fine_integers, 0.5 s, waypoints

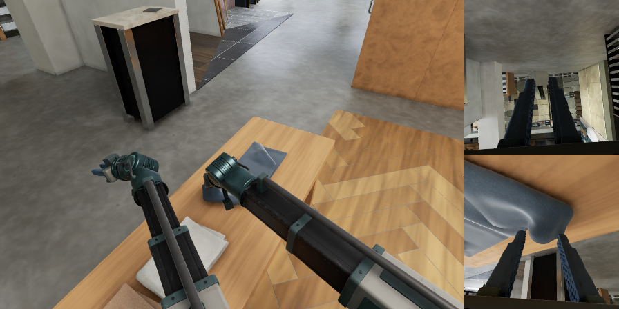R 731 127 511, 59 2 -80, -3 100 0, 44. L 801 471 598, 63 64 -44, -71 70 -1, 18. Camera 98 204 1158, 76 -16 -63, -23 -97 -2
73106,12691,51140,-320,25060,129,4366,80051,47063,59767,-7967,19033,4894,1801

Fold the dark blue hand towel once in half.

72908,9136,55228,-3118,22385,1477,4366,80030,46877,59790,-7965,19035,4896,1801
